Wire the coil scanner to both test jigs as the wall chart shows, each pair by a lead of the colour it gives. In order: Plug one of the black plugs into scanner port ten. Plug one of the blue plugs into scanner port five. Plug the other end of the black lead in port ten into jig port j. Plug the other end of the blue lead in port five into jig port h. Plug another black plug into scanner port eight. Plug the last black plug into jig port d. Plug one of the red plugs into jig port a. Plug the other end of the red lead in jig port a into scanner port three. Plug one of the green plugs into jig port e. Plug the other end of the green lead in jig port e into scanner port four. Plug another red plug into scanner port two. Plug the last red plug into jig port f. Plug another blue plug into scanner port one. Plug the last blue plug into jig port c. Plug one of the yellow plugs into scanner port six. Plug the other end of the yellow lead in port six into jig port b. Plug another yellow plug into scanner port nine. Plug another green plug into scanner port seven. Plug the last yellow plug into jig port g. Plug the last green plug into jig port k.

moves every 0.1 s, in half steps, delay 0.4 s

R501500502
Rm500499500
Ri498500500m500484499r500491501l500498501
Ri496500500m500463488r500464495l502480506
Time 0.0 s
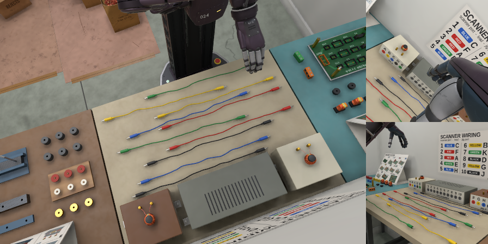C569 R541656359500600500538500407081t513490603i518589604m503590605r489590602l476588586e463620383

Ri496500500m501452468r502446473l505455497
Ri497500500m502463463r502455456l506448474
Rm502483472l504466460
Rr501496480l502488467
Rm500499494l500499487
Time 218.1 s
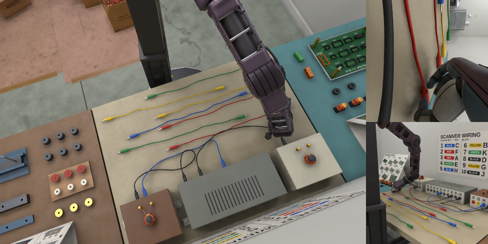C569 R590740352566572523467500594010t514523590i515556591m505537562r491533556l482533550e544647335

R499504503
R499504503
hold
Rt501500500
Ri500500501
hold
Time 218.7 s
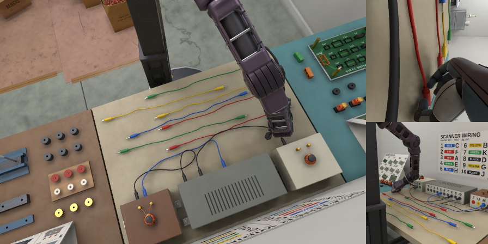C569 R590740352566572523467500595010t514523590i515556591m505537562r491533556l482533550e544648335

hold
Rt501505500i501495500
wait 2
R500500500i500495500
Ri500495500
Rt500497500
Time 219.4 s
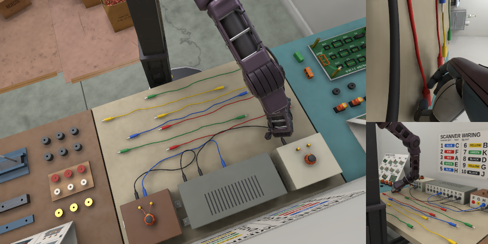C569 R590740352566572523467500595010t514523590i515555591m505537562r491533556l482533550e544648335

Rt500498500i500499500
R500502500t500501499i500497498m500500499r500501498l500500499
Rt501505498i501495497m500500497r500500497l501500498
hold
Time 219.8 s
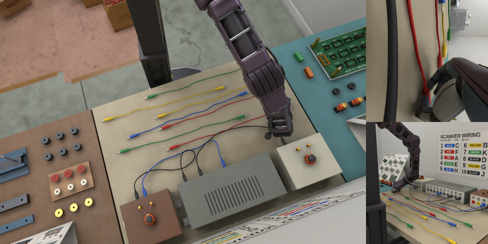C569 R590740352566572523467500595003t515528590i515551592m505537562r491533556l482533550e544648335

Rm500500497r500500498l501501498
Ri501496499m500500497r500500498l501500498
R499498503r500500498
R499492503t501504499m500500497r500500498l500500498
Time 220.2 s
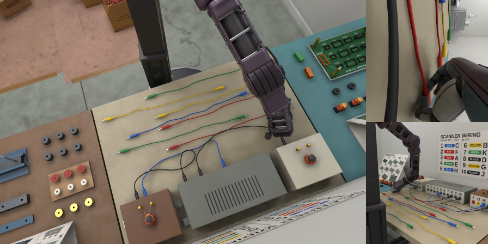C569 R590740352566572523467500595003t515527590i515549591m505537561r491534554l482533549e544648335

R498486501i500495498r500500498l500500498
R500476500500506500500t500503499i500497499m500500498r500500498
R500470500500514500500t500502499i500498499r500501499l500501499
R500464500500522500500m500500501
